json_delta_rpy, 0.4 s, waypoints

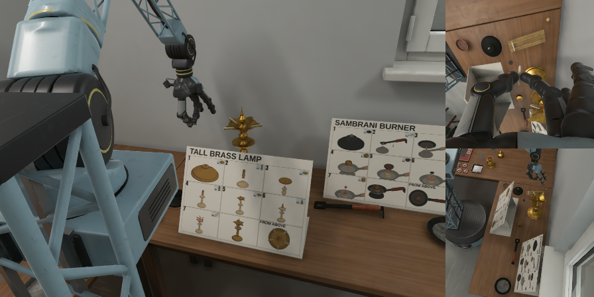R 785 72 283, -1 -2 -100, 95 -31 0, 1, tips 0 -13 176, 30 106 171, 0 10 178, -30 106 171. Camera -279 -336 805, 83 23 -50, 22 -97 -7

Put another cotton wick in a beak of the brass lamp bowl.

{"arm": {"position": {"x": -8.0, "y": -60.3, "z": 85.5}, "rotation": {"roll": -3.3, "pitch": 1.4, "yaw": -18.4}, "thumb": {"thumb_x": 0.0, "thumb_y": 4.5, "thumb_z": -1.8}, "index": {"index_x": 0.0, "index_y": -0.1, "index_z": 0.1}, "middle": {"middle_x": 0.0, "middle_y": -6.1, "middle_z": -2.2}, "ring": {"ring_x": 0.0, "ring_y": -0.1, "ring_z": 0.1}}}
